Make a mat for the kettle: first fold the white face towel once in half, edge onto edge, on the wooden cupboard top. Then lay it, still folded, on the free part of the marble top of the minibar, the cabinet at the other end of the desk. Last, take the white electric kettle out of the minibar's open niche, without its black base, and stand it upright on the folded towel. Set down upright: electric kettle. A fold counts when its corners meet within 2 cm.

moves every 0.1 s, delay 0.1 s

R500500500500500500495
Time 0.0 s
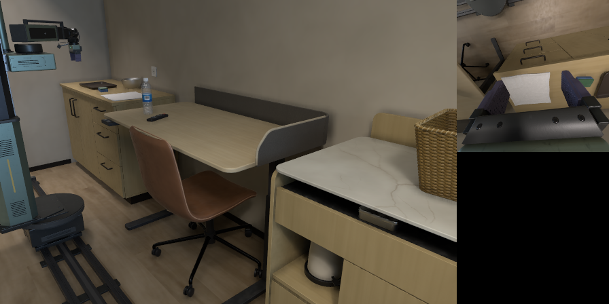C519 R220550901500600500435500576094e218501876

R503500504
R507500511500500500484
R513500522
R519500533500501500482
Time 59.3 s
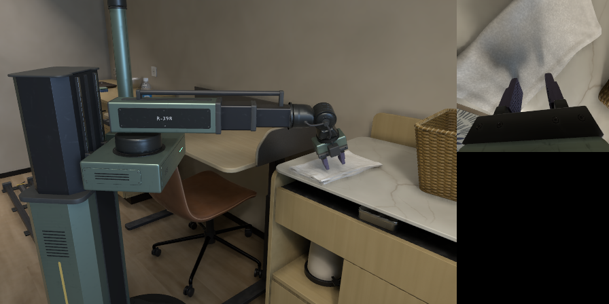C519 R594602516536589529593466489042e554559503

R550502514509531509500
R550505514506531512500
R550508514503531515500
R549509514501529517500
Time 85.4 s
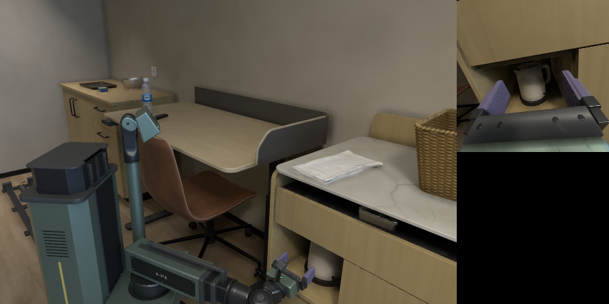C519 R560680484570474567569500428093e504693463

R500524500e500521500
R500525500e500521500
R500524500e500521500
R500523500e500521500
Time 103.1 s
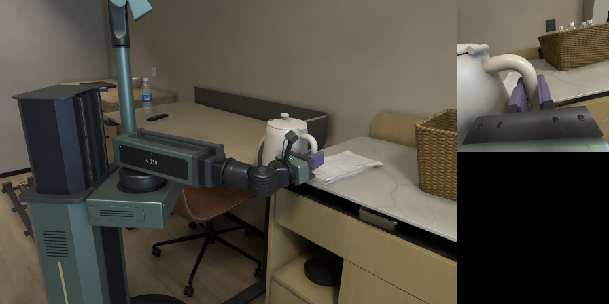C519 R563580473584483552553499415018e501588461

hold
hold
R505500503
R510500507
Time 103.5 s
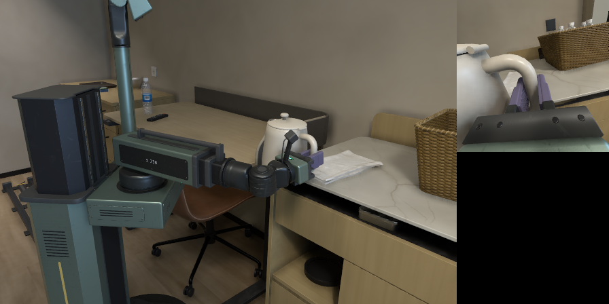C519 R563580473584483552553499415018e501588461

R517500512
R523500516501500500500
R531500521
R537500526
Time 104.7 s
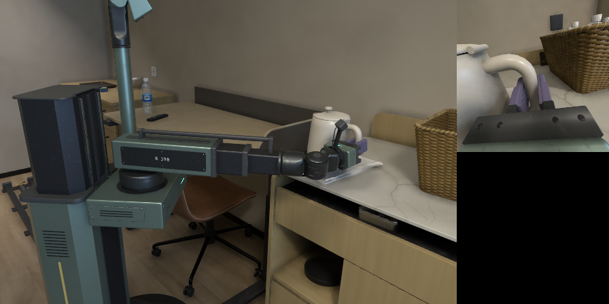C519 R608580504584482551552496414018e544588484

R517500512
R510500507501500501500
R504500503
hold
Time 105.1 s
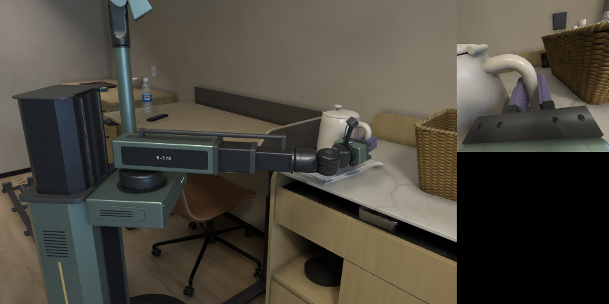C519 R615580508584482552552495415018e549588487

R500500500
hold
hold
R500505500e501507500
R500512500e501514500
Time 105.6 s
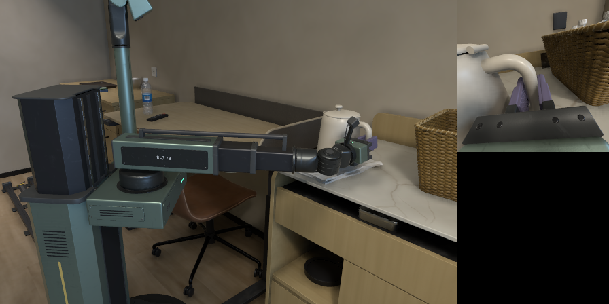C519 R615581508584482552552496415018e549589487

R500517500e500518500
R500516500e500518500
R500509500e500511500
Re500504500
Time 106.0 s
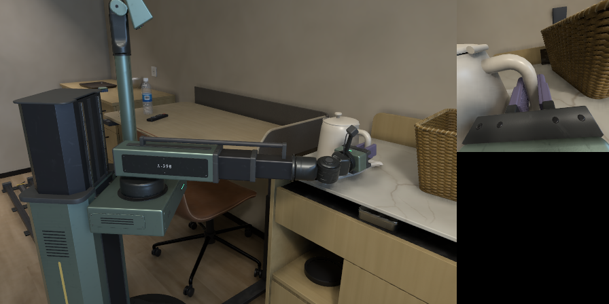C519 R615587508584482551552498415018e549595487

hold
hold
R499501501498500498523
hold
hold
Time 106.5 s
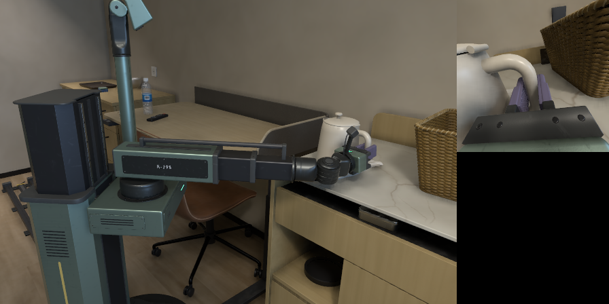C519 R615587508584482551552498415018e550596487

hold
hold
hold
hold
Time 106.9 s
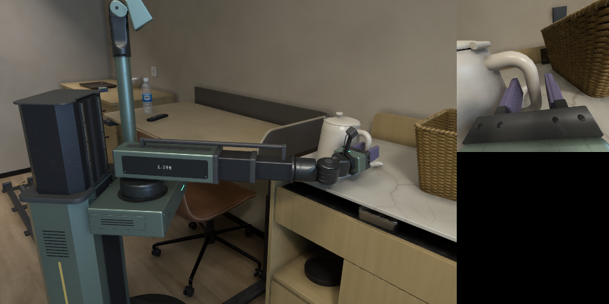C519 R615587508584482552552496415041e549596487

hold
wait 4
R492500495
R483500490501499501500
R471500483
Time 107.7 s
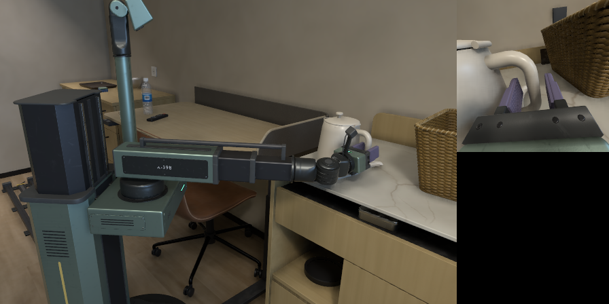C519 R614587507584482552552496415041e548596486

R462500476502499502515
R456498473503499501500
R455497472502500499533
R455496471501500498500
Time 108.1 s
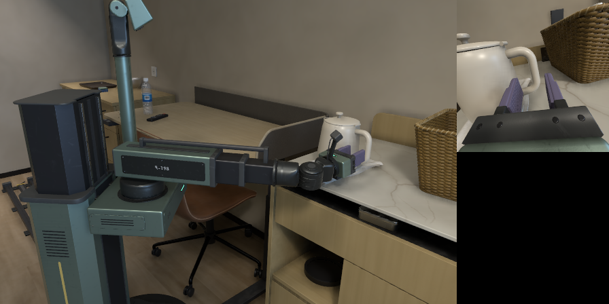C519 R598587498583482552553499415041e533596478

R455495471502500498540
R459495474502500498529
R465495478501500498519
R475496484501500498500
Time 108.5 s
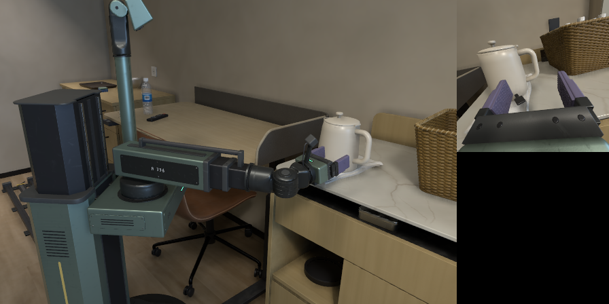C519 R576585484583477552553500415093e511596468

R484497490
R493499495
hold
hold
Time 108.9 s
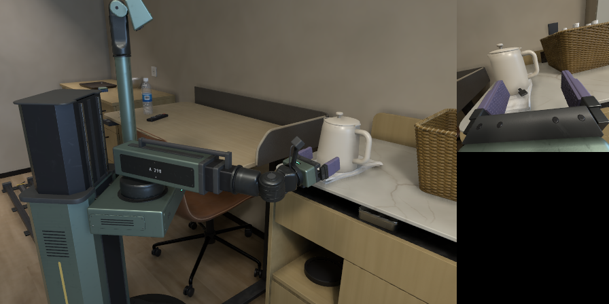C519 R570584480582476551553500415093e507596466

hold
hold
hold
hold
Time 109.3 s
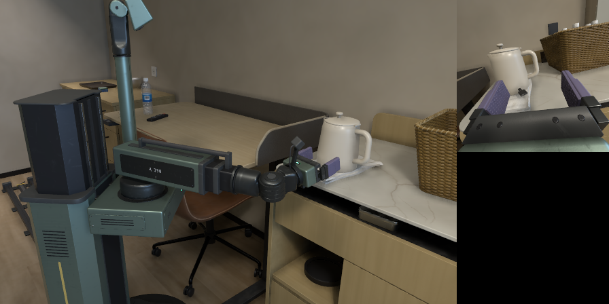C519 R570584480582476551553500415093e508596466

hold
hold
hold
hold
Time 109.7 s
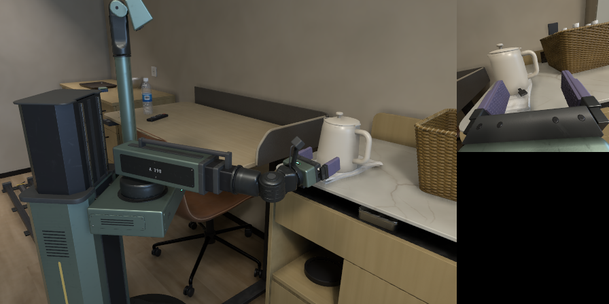C519 R570584480582476551553500415093e508596466

done
